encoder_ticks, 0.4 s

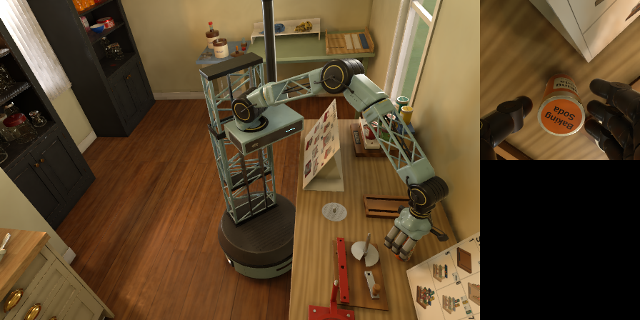R joints -24 57 -21 73 22 54 86, 864 168 76, -1 0 -100, 4 -100 0, 71, tips 0 -48 176, 30 46 178, 0 46 178, -30 46 178. Torso joints 581. Base. Camera 1201 -566 1084, -71 29 -64, 47 87 -12
1779,2700,1809,2882,2302,2658,3021,71,0,-48,176,30,46,178,0,46,178,-30,46,178,581,0,0,2048

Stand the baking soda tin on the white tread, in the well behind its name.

1779,2700,1809,2883,2302,2656,3021,68,0,-45,176,30,43,178,0,43,178,-30,42,178,581,0,0,2048
